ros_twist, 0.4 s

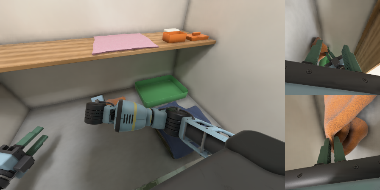R 631 23 901, 78 -7 -62, -62 -5 -78, 8. L 509 259 954, 89 -44 -12, 2 -23 97, 46. Base. Head -22 42. Camera 187 -31 1327, 69 -28 -67, -38 -93 0

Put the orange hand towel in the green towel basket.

right_twist: {linear: {x: 0.000, y: 0.068, z: -0.051}, angular: {x: -0.02, y: 0.20, z: 0.00}}
right_gripper: {position: 0.004}
left_twist: {linear: {x: 0.000, y: 0.000, z: 0.000}, angular: {x: 0.00, y: 0.00, z: 0.00}}
left_gripper: {position: 0.046}
cmd_vel: {linear: {x: 0.000, y: 0.000}, angular: {z: 0.000}}
head: {pan: 0.00, tilt: 0.00}
